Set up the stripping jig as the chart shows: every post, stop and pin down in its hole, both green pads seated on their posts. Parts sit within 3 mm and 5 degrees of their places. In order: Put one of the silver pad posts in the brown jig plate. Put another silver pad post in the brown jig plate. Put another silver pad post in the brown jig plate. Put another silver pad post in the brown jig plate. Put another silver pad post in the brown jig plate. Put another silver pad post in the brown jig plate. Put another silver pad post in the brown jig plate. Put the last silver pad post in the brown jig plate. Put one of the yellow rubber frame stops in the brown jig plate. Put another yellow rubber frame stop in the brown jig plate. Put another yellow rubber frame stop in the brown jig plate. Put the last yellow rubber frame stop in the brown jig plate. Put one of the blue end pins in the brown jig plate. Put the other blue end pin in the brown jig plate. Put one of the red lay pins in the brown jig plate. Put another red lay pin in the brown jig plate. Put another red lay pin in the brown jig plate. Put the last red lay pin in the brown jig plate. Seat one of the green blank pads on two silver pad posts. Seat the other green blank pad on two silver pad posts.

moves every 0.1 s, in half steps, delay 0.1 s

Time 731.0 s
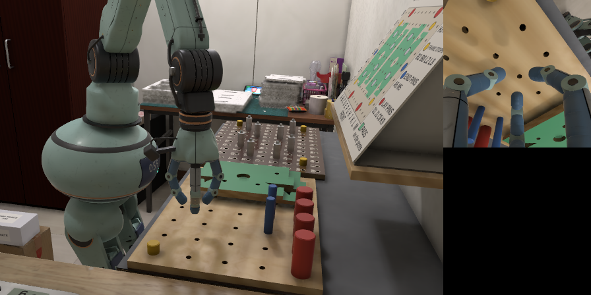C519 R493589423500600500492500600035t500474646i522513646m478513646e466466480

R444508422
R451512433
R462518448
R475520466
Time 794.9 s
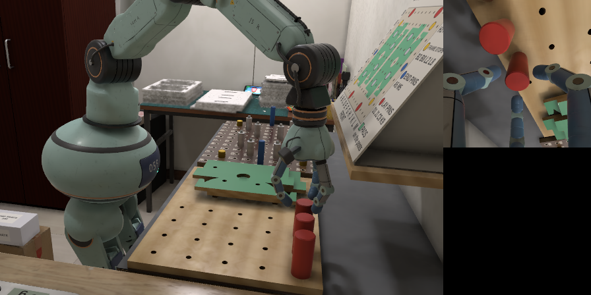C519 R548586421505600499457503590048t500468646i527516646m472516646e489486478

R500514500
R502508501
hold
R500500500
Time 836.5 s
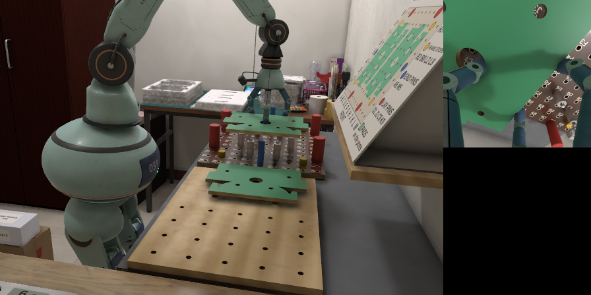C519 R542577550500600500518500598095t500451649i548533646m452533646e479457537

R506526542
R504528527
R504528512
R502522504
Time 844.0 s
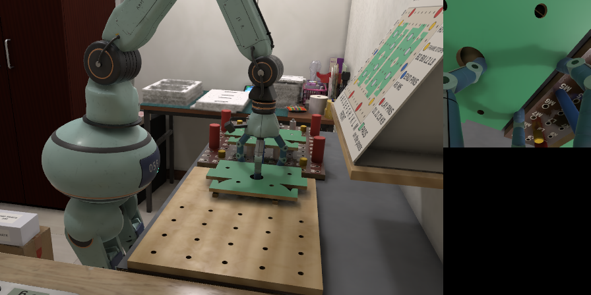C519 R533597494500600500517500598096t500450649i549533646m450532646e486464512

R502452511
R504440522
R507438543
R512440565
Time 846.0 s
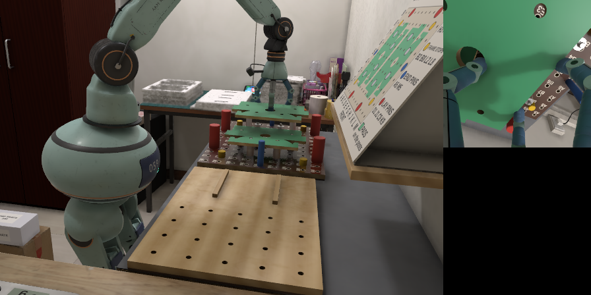C519 R550576587500600500519500598095t500450649i549532646m451532647e485464553

R512512580
R511516570
R508520556
R506524542
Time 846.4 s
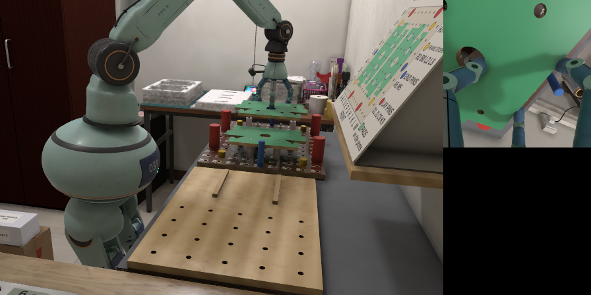C519 R553579604500600500518500598095t500450649i549532646m451532647e490471563

R505526525
R502526511
R502520504
R500514500
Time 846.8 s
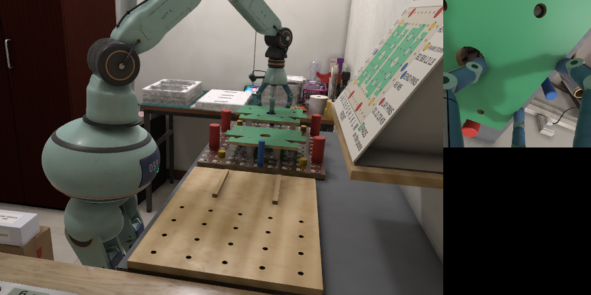C519 R554585609500600500518500598095t500450649i549532646m451532647e492476567

R498508499
hold
R500498500
hold
R500498500497500501500
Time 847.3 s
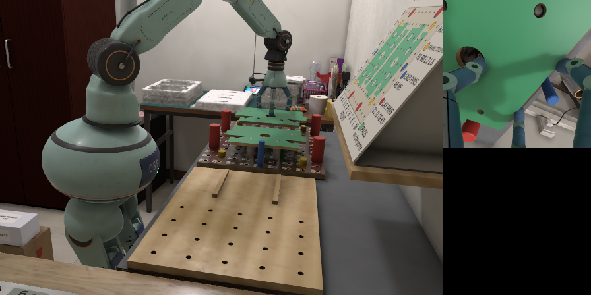C519 R554586609500600500518500598095t500450649i549532646m451532647e493477567

R499502502494500501500
R498506503493500500500
R499508502493500500500
R498508499
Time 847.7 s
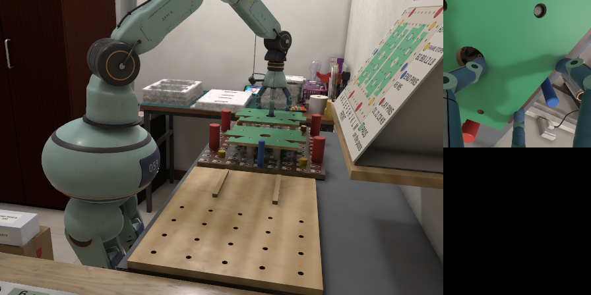C519 R553587609500600497518503598095t500450649i548532646m451532647e493478569

R498510499
R500512500
R500512500
R500512500
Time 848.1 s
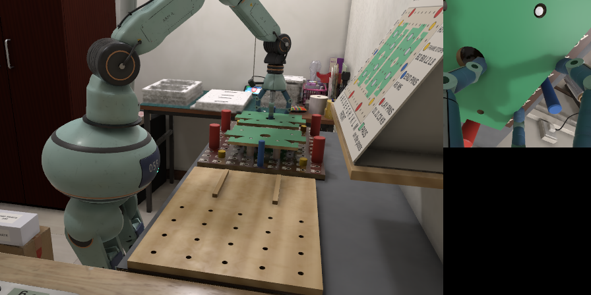C519 R553590609500600496518504598095t500450649i548532646m451532647e494480570

hold
R500502500
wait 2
R500504500t500517498i499497500m501497500
Rt500501500i500500501m500500501
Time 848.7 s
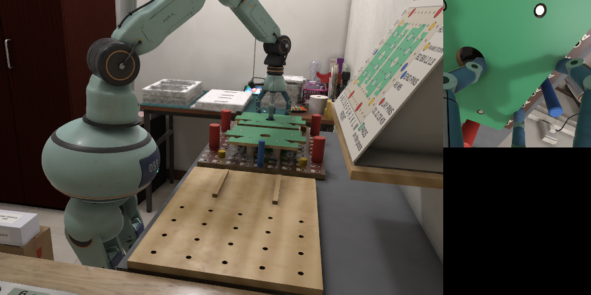C519 R553591609500600496518504598095t500450649i548532646m451532647e494480570

R499502502t500498500i502501500m498501500
R501498503t500495500i504500500m496500500
R501484503t500488500i509502500m492502500
R500468500t500486498i509501500m491501500
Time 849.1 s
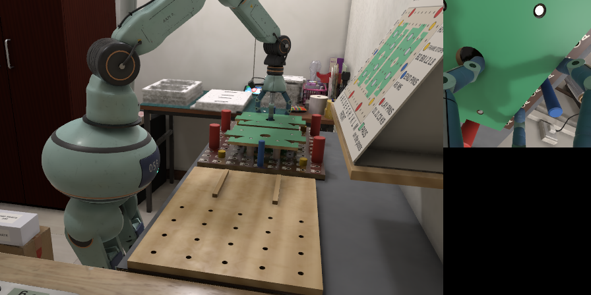C519 R553591610500600496518504598101t500446649i550534646m449534647e494480570

R498446499t500490498i504499500m496499500
R495428497t500497498
R479416491
R461412483i500499500
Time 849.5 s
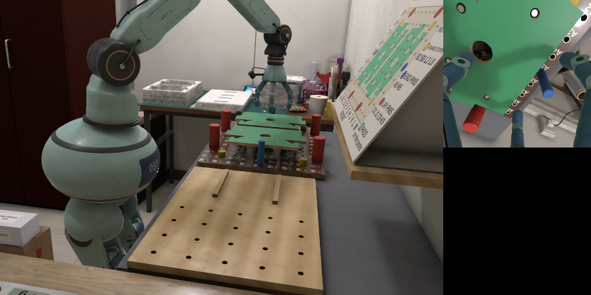C519 R553580609500600496518504598117t500434647i557534647m443534647e491475568

R445422475
R437438472t500499500
R443456474
R457472478
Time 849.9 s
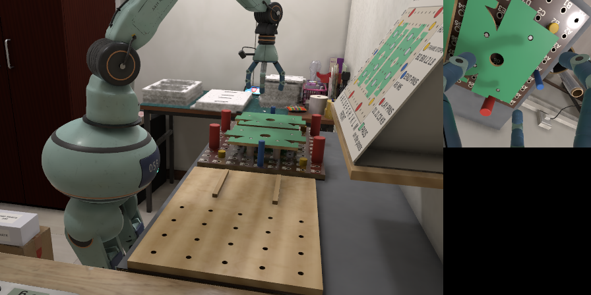C519 R542563605500600496518504598116t500435647i557533647m443534647e479462560

R470484484
R479490488
R489496495
hold
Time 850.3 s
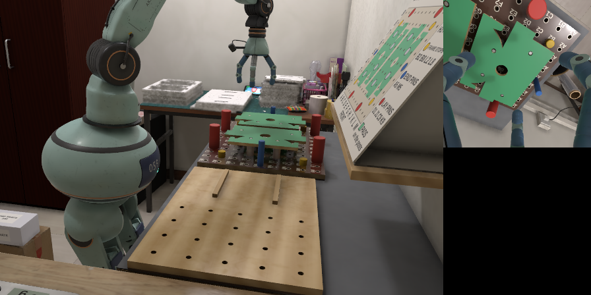C519 R534558601500600496518504598116t500434647i557533647m443534647e472457556

hold
R500500500
hold
hold
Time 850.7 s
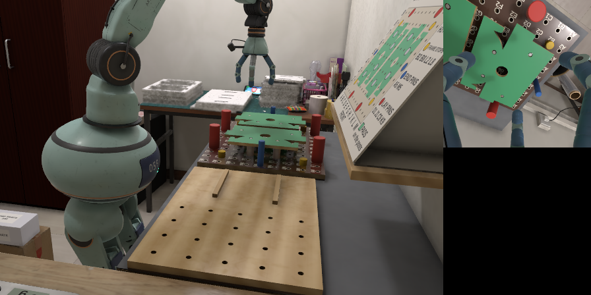C519 R534558601500600496518504598116t500434647i557533647m443534647e472457556

hold
hold
hold
hold
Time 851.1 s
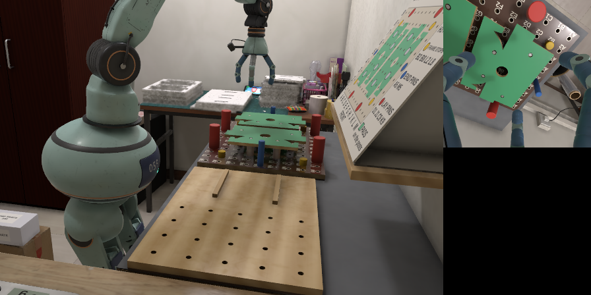C519 R534558601500600496518504598116t500434647i557533647m443534647e472457556

hold
hold
hold
hold
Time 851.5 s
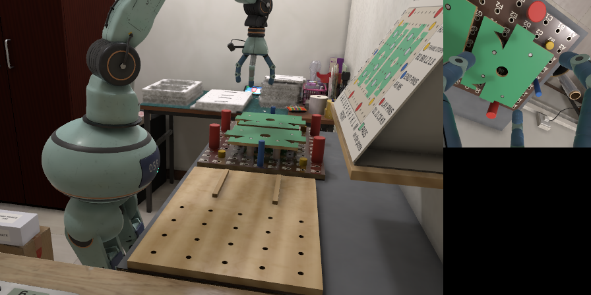C519 R534558601500600496518504598116t500434647i557533647m443534647e472457556

done
